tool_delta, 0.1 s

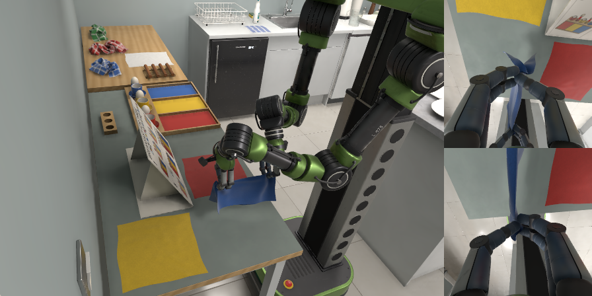R 218 711 822, 0 100 0, -36 0 93, 0, tips 0 -5 141, 12 7 144, -12 7 144. L 56 709 758, 0 100 0, -36 0 93, 0, tips 0 3 141, 12 -6 144, -12 -9 144. Base. Camera 1685, 5 60 80, 100 -8 0

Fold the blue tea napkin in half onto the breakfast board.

R500500500t500515492i500486493m500486494 L500500500t500485491i500512494m500513494 B500500500
